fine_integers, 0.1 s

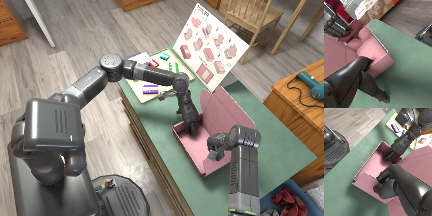R 558 -128 119, 0 -34 -94, 1 94 -34, 0, tips 15 38 123, 21 52 125, 4 54 124, -12 53 121, -28 56 110. L 567 105 23, 2 10 -99, 8 99 10, 96, tips 15 12 123, 21 -102 125, 3 -112 125, -13 -107 121, -28 -103 103. Base. Camera 241 -258 876, 27 48 -84, 87 -49 0
55778,-12799,11890,-146,-30918,5379,0,1513,3821,12335,2071,5229,12454,416,5381,12374,-1235,5340,12084,-2826,5610,10985,56695,10500,2288,1210,31179,1611,9600,1547,1211,12307,2076,-10171,12547,333,-11158,12465,-1252,-10670,12137,-2762,-10307,10294,0,0,0

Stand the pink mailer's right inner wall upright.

55859,-11153,11240,-288,-30841,5974,0,1516,4369,12185,2059,5034,12401,423,5359,12324,-1195,5185,12032,-2769,5324,10931,56520,10781,1382,1361,31262,2183,9599,1553,1224,12317,2096,-10603,12407,434,-10544,12667,-1245,-10711,12116,-2764,-10495,10169,3,0,3
